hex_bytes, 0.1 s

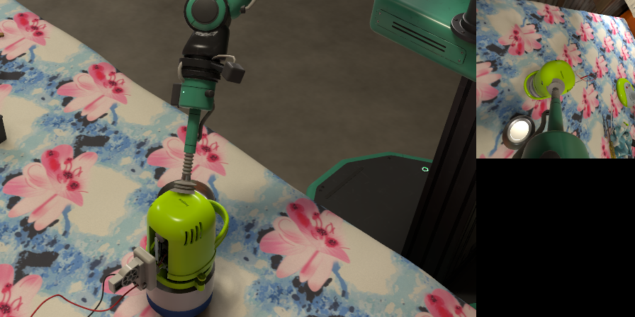R -37 771 749, -9 76 -65, -78 -46 -42, 0. Camera 976, 4 68 73, 100 -6 0

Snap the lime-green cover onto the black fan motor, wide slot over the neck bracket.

7EB7F181F800800800FFF
